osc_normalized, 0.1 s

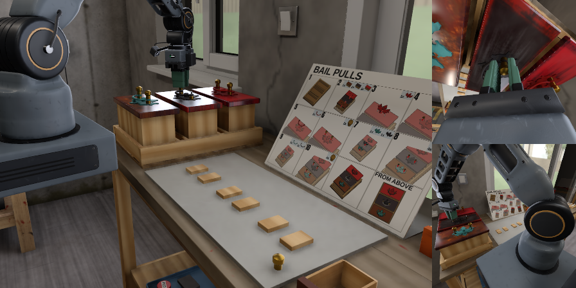R 522 204 188, 0 0 -100, 85 53 0, 17. Base. Camera -81 -795 376, 56 76 -32, 80 -60 0

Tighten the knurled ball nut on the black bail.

[0.000, 0.000, 0.000, 0.000, 0.001, -0.362, 0.31, 0.000, 0.000, 0.000]
